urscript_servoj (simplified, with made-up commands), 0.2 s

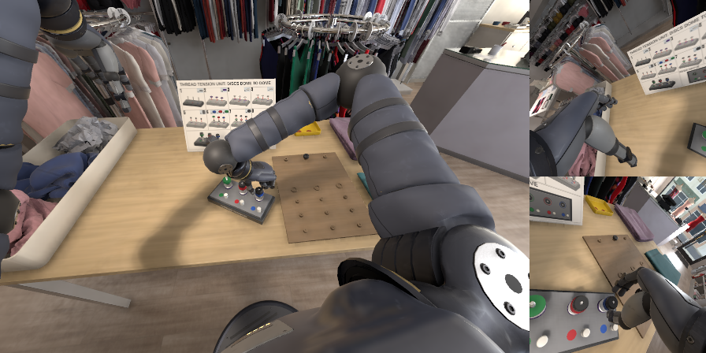R joints 107 29 -117 116 86 -103 166, 445 -191 96, 0 0 -100, 13 -99 0, 33, tips 15 23 125, 24 71 126, 6 71 125, -10 41 66, -21 40 59. L joints 90 6 -41 78 39 -115 43, 609 47 378, 0 0 -100, -100 0 0, 96, tips 15 12 123, 21 -106 124, 4 -106 125, -13 -107 122, -28 -104 102. Torso joints 653. Base. Camera 120 -37 543, 59 -32 -74, -47 -88 0
right: servoj([1.8651, 0.5067, -2.0459, 2.0232, 1.5033, -1.7944, 2.8888])
right: rq_move(166)
right: set_thumb([0.015, 0.023, 0.125])
right: set_index([0.024, 0.071, 0.126])
right: set_middle([0.006, 0.071, 0.125])
right: set_ring([-0.010, 0.041, 0.066])
right: set_little([-0.021, 0.040, 0.059])
left: servoj([1.5681, 0.1116, -0.7178, 1.3652, 0.6872, -2.0075, 0.7494])
left: rq_move(0)
left: set_thumb([0.015, 0.012, 0.123])
left: set_index([0.021, -0.106, 0.124])
left: set_middle([0.004, -0.106, 0.125])
left: set_ring([-0.013, -0.107, 0.122])
left: set_little([-0.028, -0.104, 0.102])
set_torso([0.653])
set_base([0.000, 0.000, 0.0000])

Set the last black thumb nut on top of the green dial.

right: servoj([1.8911, 0.5263, -2.0336, 2.0271, 1.5193, -1.8102, 2.8638])
right: rq_move(167)
right: set_thumb([0.015, 0.022, 0.125])
right: set_ring([-0.010, 0.041, 0.065])
set_base([0.000, 0.000, -0.0001])
